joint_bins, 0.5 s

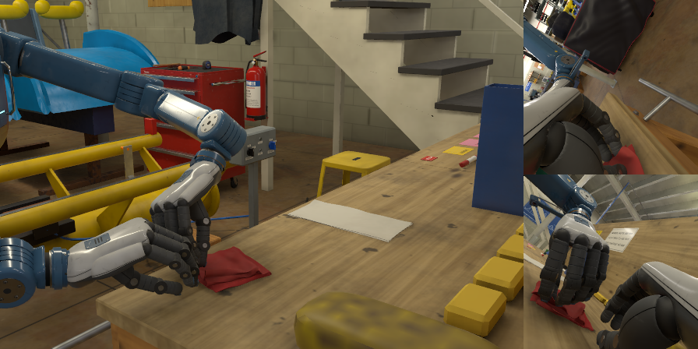R joints -30 99 -21 115 -82 -47 163, 628 -503 905, 71 20 -67, 65 17 74, 12, tips 21 50 177, 30 83 178, 6 83 178, -18 84 173, -39 87 155. L joints 73 -11 -85 55 -66 65 81, 639 -387 884, 14 -34 -93, 83 55 -8, 9, tips 20 -37 176, 32 -64 170, 6 -71 173, -17 -71 168, -39 -81 156. Torso joints 381. Camera 681 -1382 1345, 10 96 -28, 99 -11 -1

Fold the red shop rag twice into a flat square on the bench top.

128 128 128 128 128 128 128 22 128 128 128 128 128 128 128 128 128 128 128 128 128 128 128 128 128 128 128 128 128 128 24 128 128 128 127 124 131 128 128 128 128 128 128 128 128 128 128
